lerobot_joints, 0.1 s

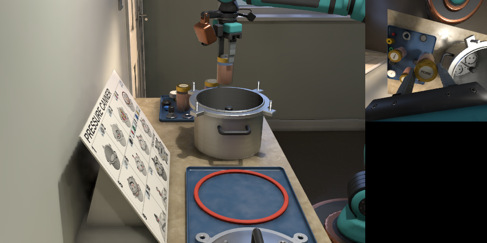R joints 24 -6 93 0 93 -45, 548 -214 1085, 0 0 -100, -37 93 0, 54. Camera 820 1115 1439, -9 -91 -40, -100 9 0
{"j1.pos": 23.6, "j2.pos": -5.8, "j3.pos": 92.7, "j4.pos": -0.2, "j5.pos": 93.1, "j6.pos": -45.4, "grip.pos": 49}

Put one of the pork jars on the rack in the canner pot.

{"j1.pos": 17.3, "j2.pos": -7.3, "j3.pos": 89.3, "j4.pos": 0.0, "j5.pos": 97.8, "j6.pos": -51.1, "grip.pos": 40}
